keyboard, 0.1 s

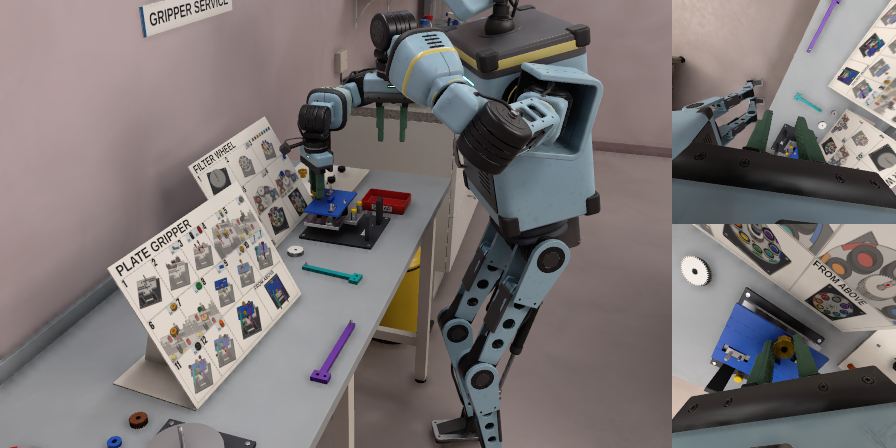R -62 725 1672, 0 100 0, -45 0 89, 27. L 108 436 1292, 0 100 -1, -99 1 12, 32. Base. Camera 828, -1 44 90, 100 1 0

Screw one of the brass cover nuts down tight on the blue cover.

R> e13 x27
